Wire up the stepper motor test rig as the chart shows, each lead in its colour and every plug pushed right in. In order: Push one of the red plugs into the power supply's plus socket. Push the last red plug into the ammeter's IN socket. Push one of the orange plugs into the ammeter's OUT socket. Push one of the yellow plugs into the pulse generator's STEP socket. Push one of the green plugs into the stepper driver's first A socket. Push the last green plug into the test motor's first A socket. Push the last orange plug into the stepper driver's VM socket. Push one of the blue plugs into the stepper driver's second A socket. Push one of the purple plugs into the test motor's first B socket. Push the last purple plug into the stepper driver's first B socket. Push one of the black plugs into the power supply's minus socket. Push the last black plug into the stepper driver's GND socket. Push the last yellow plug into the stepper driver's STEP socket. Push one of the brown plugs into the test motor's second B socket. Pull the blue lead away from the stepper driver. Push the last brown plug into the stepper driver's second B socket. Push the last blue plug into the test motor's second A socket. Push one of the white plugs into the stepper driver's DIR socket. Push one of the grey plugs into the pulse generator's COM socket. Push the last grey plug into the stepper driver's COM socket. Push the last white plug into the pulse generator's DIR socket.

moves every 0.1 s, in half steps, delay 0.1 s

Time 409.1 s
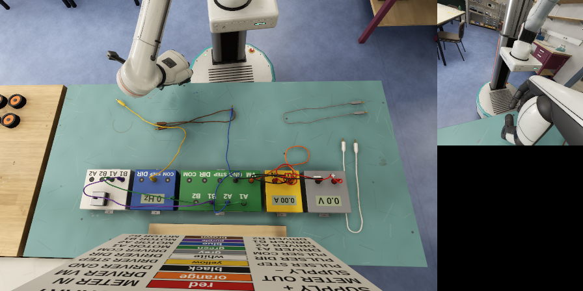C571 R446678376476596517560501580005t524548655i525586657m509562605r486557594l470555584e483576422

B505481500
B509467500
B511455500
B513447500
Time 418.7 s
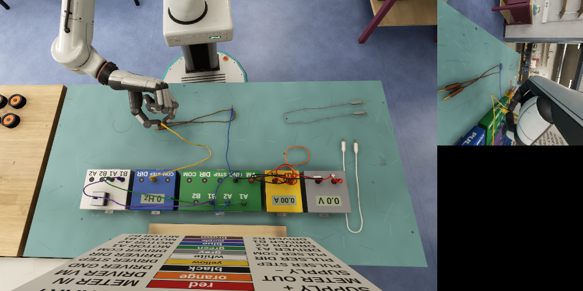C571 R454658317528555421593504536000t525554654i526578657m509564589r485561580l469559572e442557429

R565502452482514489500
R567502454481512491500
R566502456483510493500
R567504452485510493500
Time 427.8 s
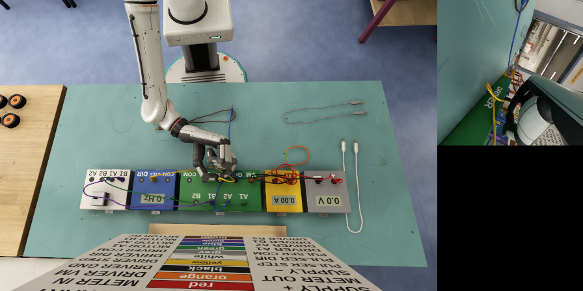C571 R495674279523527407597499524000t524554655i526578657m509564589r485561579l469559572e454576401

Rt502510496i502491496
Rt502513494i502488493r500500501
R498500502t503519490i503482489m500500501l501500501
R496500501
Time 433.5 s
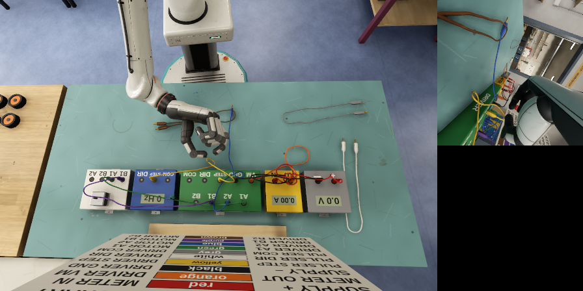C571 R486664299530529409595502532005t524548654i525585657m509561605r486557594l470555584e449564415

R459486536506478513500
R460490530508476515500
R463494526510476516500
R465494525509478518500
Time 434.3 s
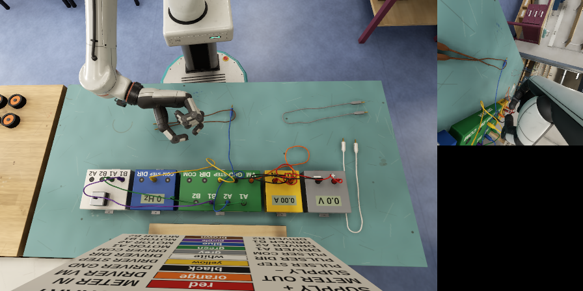C571 R473662311548548427576519562005t524548654i525585657m509561605r486557594l470555584e444563419

R478496512509482522500
R478498512508482524500
R478500512508482524500
R480498513508484524500
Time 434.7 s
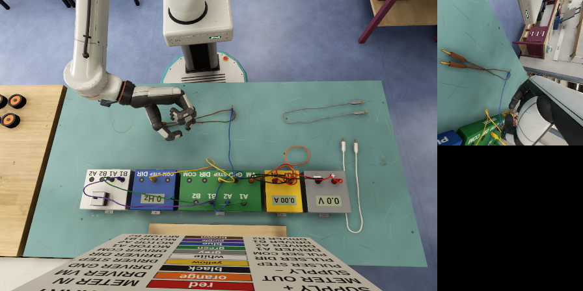C571 R467663315549560437563526573005t524548654i525585657m509561605r486557594l470555584e445563418

R479500515510484524500
R481500515510486524500
R482502513508486524500
R484504511508486526500
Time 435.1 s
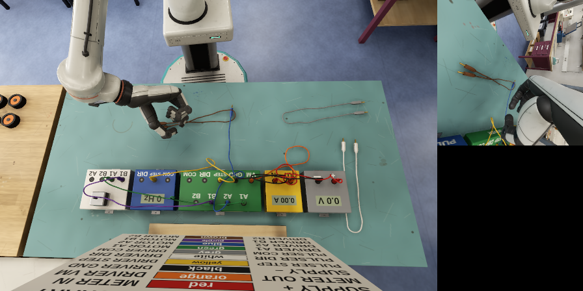C571 R463664318544572447548531582005t524548654i525585657m509561605r486557594l470555584e446563417

R484504511508486526500
R484502513510486526500
R484502513510488526500
R484504511510488526500
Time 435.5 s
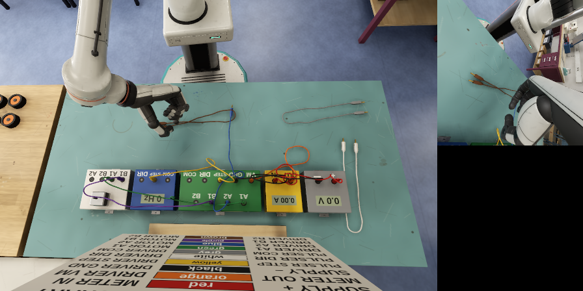C571 R458666321534583456533533588005t524548654i525585657m509561605r486557594l470555584e449564415

R486504512510488526500
R484506511510488526500
R486506510510490526500
R486506512510490526500
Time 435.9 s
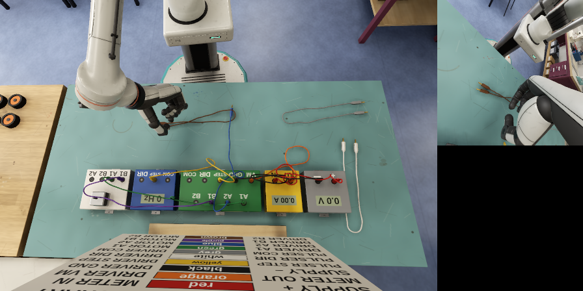C571 R454668324521591465518531593005t524548654i525585657m509561605r486557594l470555584e452566413

R486506512510488526500
R484508511510488524500
R486510510510490524500
R486512512510490526500
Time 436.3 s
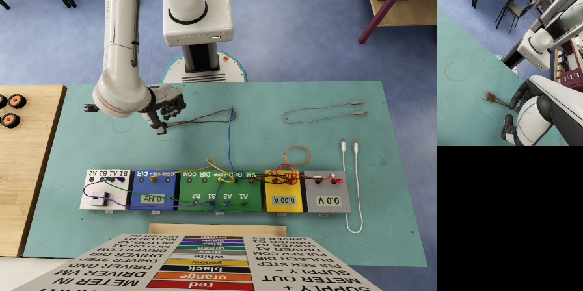C571 R450670327507596474505526596005t524548654i525585657m509561605r486557594l470555584e456567410

R488516512510490526500
R487518514510490526500
R487518514510490526500
R487522514512490526500
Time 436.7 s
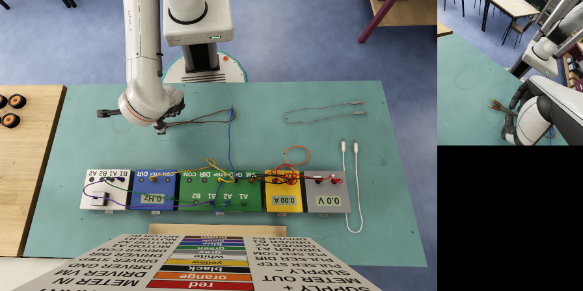C571 R446674330489598481492518598005t524548654i525585657m509561605r486557594l470555584e460570407

R488526512512490524500
R488528512512490524500
R487532514510490522500
R490538511510494514500
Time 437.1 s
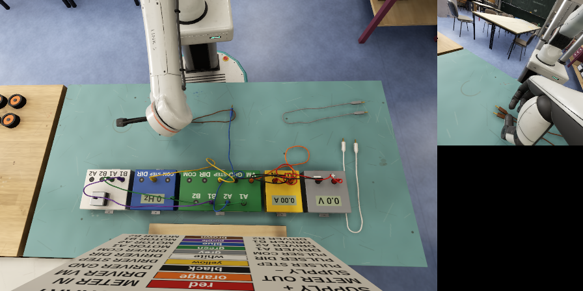C571 R442680333473596489482507598005t524548654i525585657m509561605r486557594l470555584e464575402

R491542507509500506500
R491536503506502501500
R496526501504502501500
R500512502502500500500
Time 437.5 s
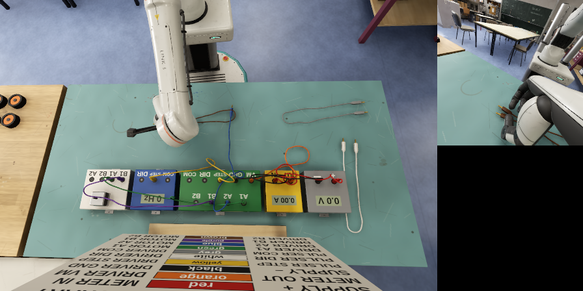C571 R440688333471595494483500598005t524548654i525585657m509561605r486557594l470555584e464581397

hold
hold
R500502502504500501500
R500506500508500501500
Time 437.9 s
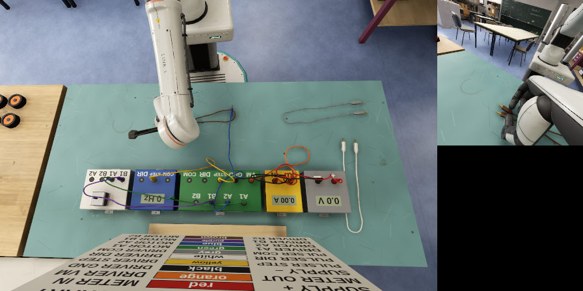C571 R440689334470595496482499598005t524548654i525585657m509561605r486557594l470555584e464582396

R500512498510500502500
R498512500512500502500
R498512502510500502500
R500510502
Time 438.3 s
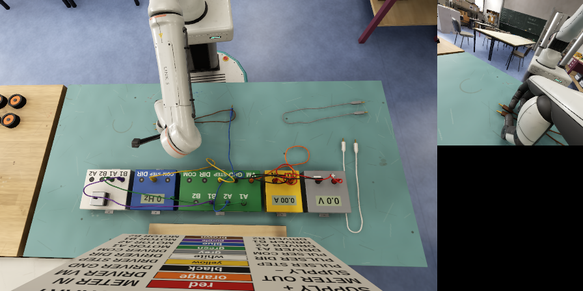C571 R440692334469595504483490598005t524548654i525585657m509561605r486557594l470555584e465588392

R501506504
R502502502500500500500
R500500498
R499500494
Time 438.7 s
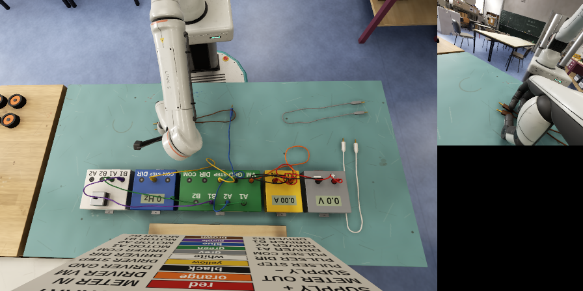C571 R440693334469595504483490598005t524548654i525585657m509561605r486557594l470555584e465589391

R499500492
R500502488
R501500484498500500500
R503498484494500499500
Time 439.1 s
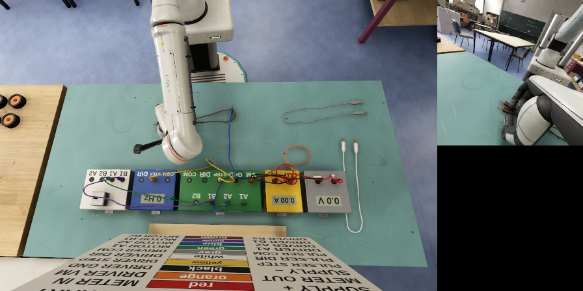C571 R441693331469595504483490598005t524548654i525586657m509561605r486557594l470555584e465592389

R503498482490500498500
R503500484490498498500
R500500490488498498500
R498500498488500498500
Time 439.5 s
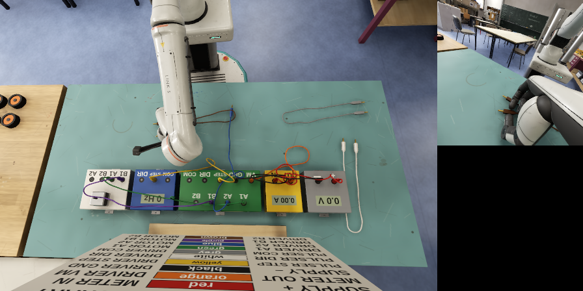C571 R441694326470595497482497598005t524548654i525586657m509561605r486557594l470555584e465590390

R497500504
R499502506
hold
hold
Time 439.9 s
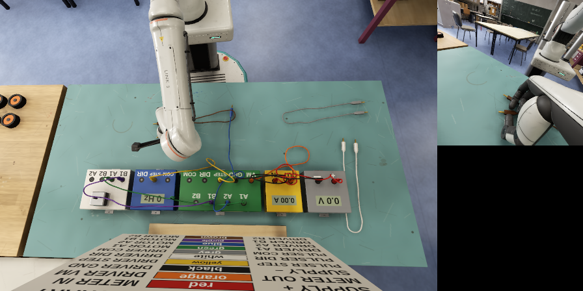C571 R441694327471595494482500598005t524548654i525585657m509561605r486557594l470555584e465588391

R501500504500498500500
R501500506500494500500
R503502507500490500500
R503502505498490500500i499501500
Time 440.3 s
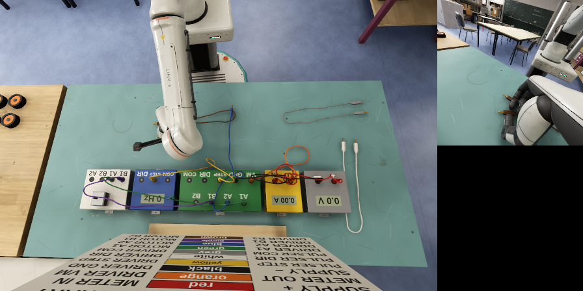C571 R441694327471595494478500598004t524548654i526585656m509561605r486557594l470555584e466587392

R501502504498492500500
R499504504500492500500
hold
hold
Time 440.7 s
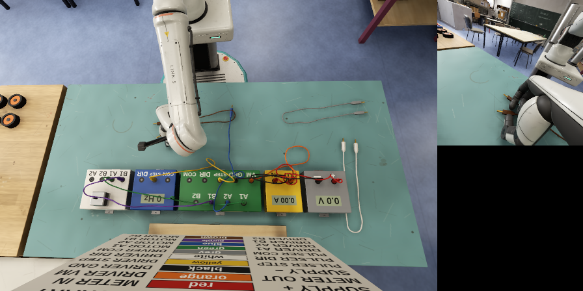C571 R442694328471595492473499596005t524547654i525585656m509561605r486557594l470555584e466586393

Rt500503500i500499501
Rt500505500i500496501
Rt500505500
Rt500504500i501495500
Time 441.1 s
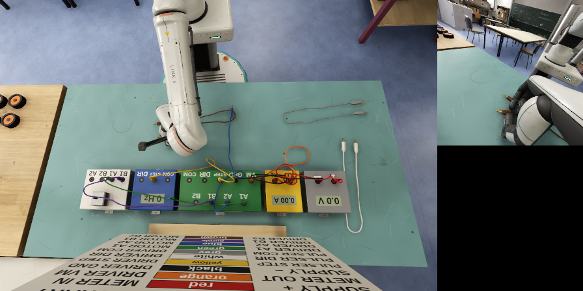C571 R442694328471595493473499596000t524552654i525582657m509561605r486557594l470555584e466586393

Rt500503500i501495500
Rt500498500i500498500
Rt500500499i500499499m500500499r500500499
Rt501502498i500498498m500500496r500500496l501501497
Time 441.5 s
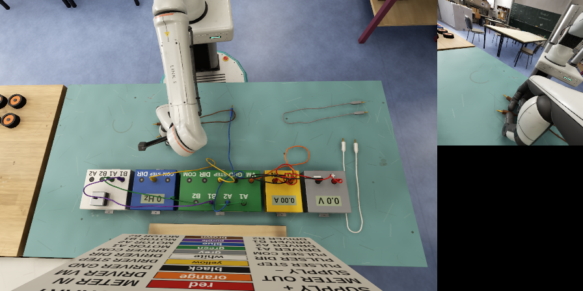C571 R442694328471595493473499596000t524552655i526579656m509561605r486557594l470555584e466586393

Rt500504499i500497499m500500495l501501496
Rm500500495r500500496
Rm500500495r500500496l500501496
Rm500500496r500500496
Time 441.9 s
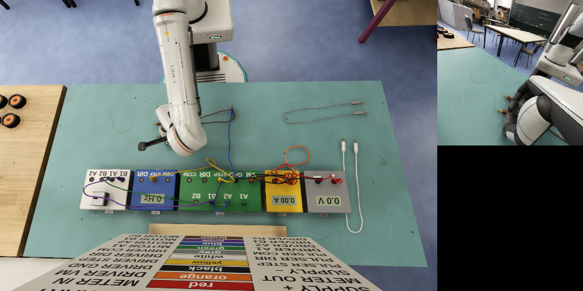C571 R442694328471595492473499596000t524552655i526579656m509562598r486557589l470556580e466586393

Rt501504498m500500496r500501496l500501497
Rm500500496r500501496l500501497
hold
Rm500501497r499501497l500501498
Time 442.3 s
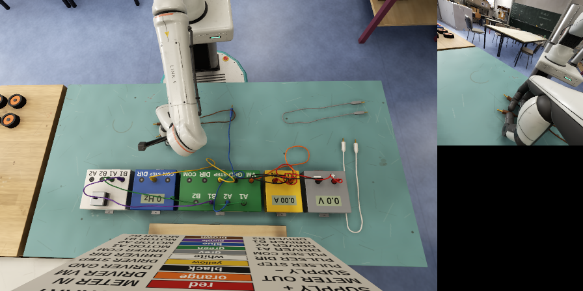C571 R442694328471595492473499596000t524552655i526579656m509562593r486558584l470558575e466586393

hold
hold
R500502498498504500500m500501500r500502499
R503502494498506500500
R501500492498508500500
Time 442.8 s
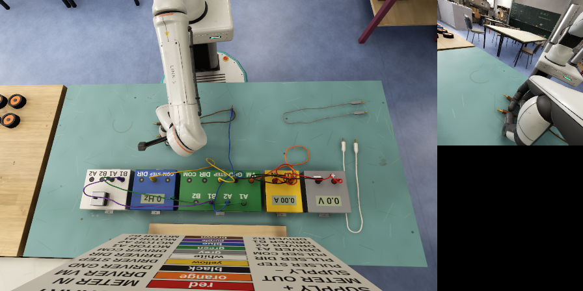C571 R442694327471595493474500597000t525553655i526579657m509563591r486560582l469558574e466587392

R502498490498510500500
R502498486498512500500
R502498486500512500500t500503499
R502498488500508500500m500500501
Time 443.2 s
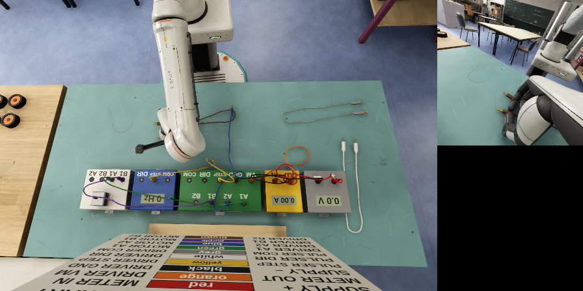C571 R443694324471595494482500598000t525553654i526579657m509563592r486561582l469558574e466591389

R501498492498506500500t500502499i501498499r500499500
Rt500501500i500499500r500499500
Rt500499500i500501500m500500499r500501500
Rt500498500i499502500m500500499r500501500
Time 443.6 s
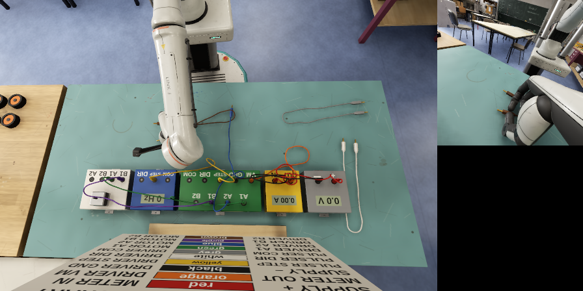C571 R443694323470595495486501599000t524553655i526579657m509563592r486560582l469558574e465593389

Rt500497500
Rt500496500i499505500m500500503r500499503l500499502
Rt500498500r499501505l500500504
Rt500499500m499499510r500498508l500500505
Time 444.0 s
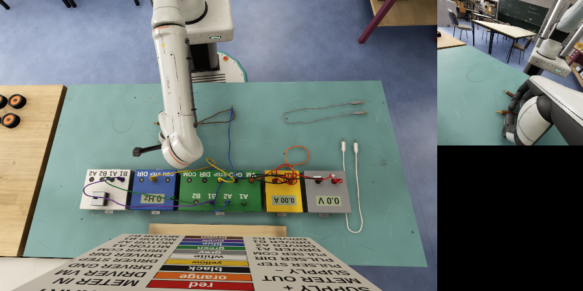C571 R443694323470595495486501599003t524549655i525583657m509563593r486560584l469558576e465593389

Rr500499505l500500504
R500500502m500501505
R498502502m500500503r500500503l500500502
R498502502m500500503l500500502
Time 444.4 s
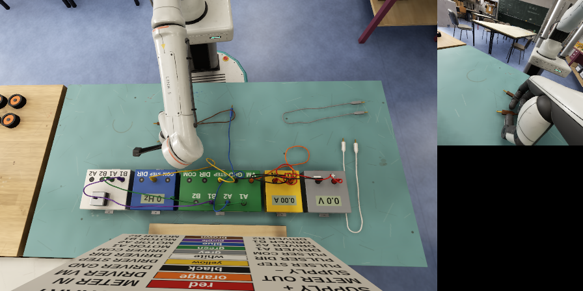C571 R443694323470595495486501599004t524549655i525586657m509563601r486559590l469558580e465593388

Rr500499502
R500500502m500500503r500499501l501499501
Rr500499501l501499501
Rr500499501
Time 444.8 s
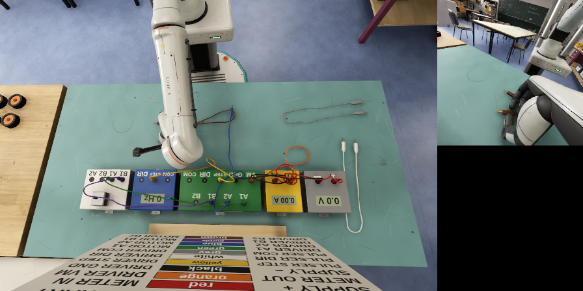C571 R443695323470595495486501599004t524549655i525586657m509562605r486558593l469557582e465593388

Rl500499501
hold
R500498502500496500500l501499501
R500498502500490500500l501499501
R500498502500484500500
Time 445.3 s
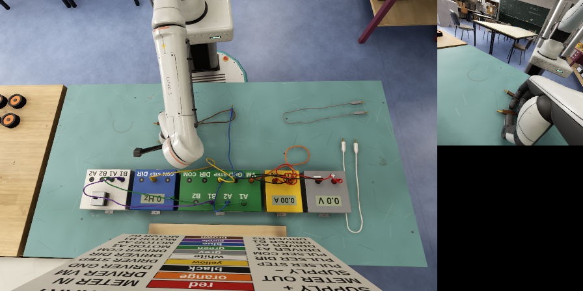C571 R443695323471595494482501598004t524549655i525586657m509562605r486557594l470556584e466592389

R497498504500482500500
R498498502500484500500
R498498502500488500500
R498498502500494500500
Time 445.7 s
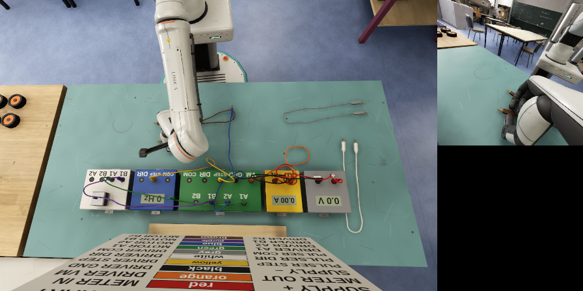C571 R443695323472595491470500596004t524549655i525586657m509562605r486557594l470555584e467589391

R500498502
hold
Rt500502500i500496500
Rt500505500i501494500
hold
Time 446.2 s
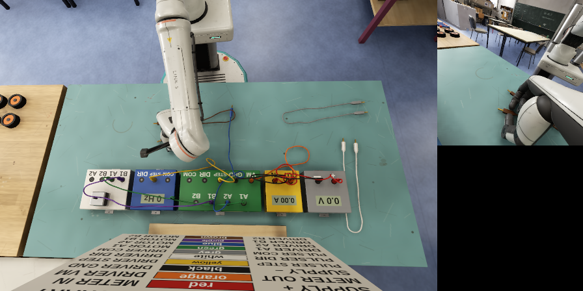C571 R443695323472595491470500595000t524551655i525583657m509562605r486557594l470555584e467589391

Rt500504500i501494499
Rt500503500i500494499
Rt500499499i500499499
Rt501502498i501497498m500500497r500500497l500501498
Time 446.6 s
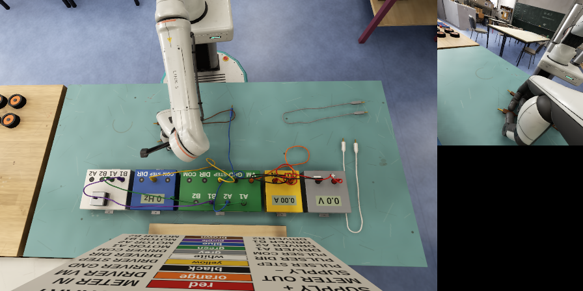C571 R443695323472595491470500595000t524553655i526579657m509562605r486557594l470555584e467589391

Rm500499495r500500496l501500496
Rt500504499i500497499r500500496l501501496
Rm500500495r500500496l501501496
Ri500497499m500500495r500500496l501501497
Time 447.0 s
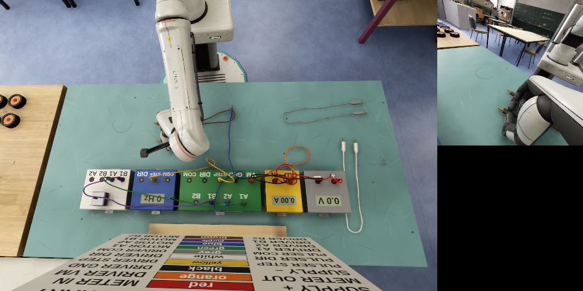C571 R443695323472595491470500595000t524553655i526578657m509561600r486557589l470556580e467589391

Rr500501496l500501497
Rm500500496r500501496l500501497
Rm500501496r500501496l500501497
hold
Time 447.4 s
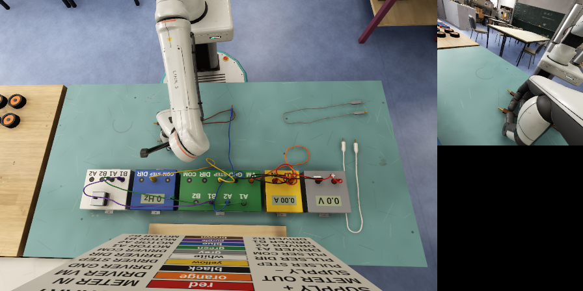C571 R443695323472595491470500595000t524554655i526578657m509562594r486558584l470558576e467589391

Rm500502498r499502498l500501498
hold
hold
R500492502
R500484502
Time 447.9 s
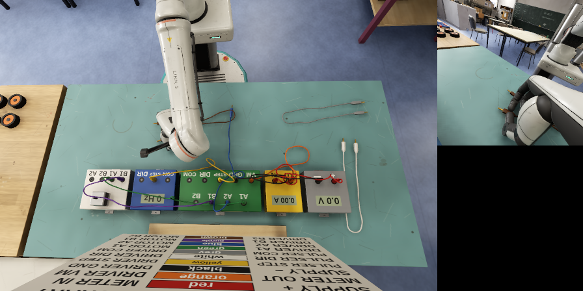C571 R443694323472595491470500595000t524554655i526578657m509563592r486559582l469559574e467589391

R502478502
R501480504
R499480504
R500480502
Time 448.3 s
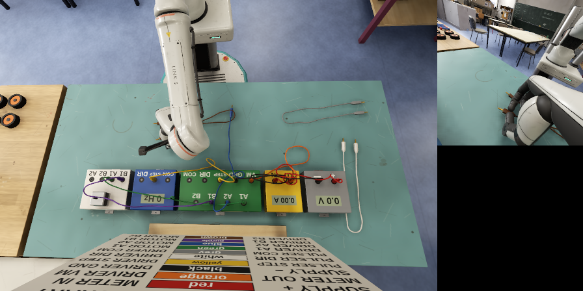C571 R443690323472595491470500595000t524554655i526578657m509563592r486559582l469559574e467587392

hold
hold
hold
R498498502
